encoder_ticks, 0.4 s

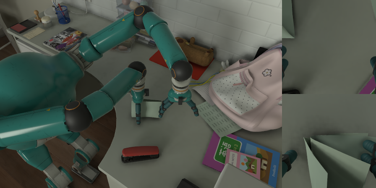R joints 143 -5 -84 60 103 -85 -30, 365 270 19, 4 -2 -100, -57 82 -4, 102, tips 0 -60 145, 12 60 147, -12 59 147. L joints -17 137 50 94 -63 75 65, 535 318 76, 5 3 -100, 86 51 6, 126, tips 0 75 145, 12 -74 147, -12 -74 147. Torso joints 269. Camera 754 -259 829, -40 56 -73, 82 57 -1
3673,1992,1096,2732,3223,1080,1701,102,0,-60,145,12,60,147,-12,59,147,1851,3603,2616,3117,1327,2901,2789,126,0,75,145,12,-74,147,-12,-74,147,269

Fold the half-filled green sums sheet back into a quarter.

3675,1985,1091,2726,3221,1076,1702,101,0,-60,145,12,57,147,-12,59,147,1867,3530,2616,3174,1286,2920,2793,126,0,75,145,12,-74,147,-12,-74,147,268
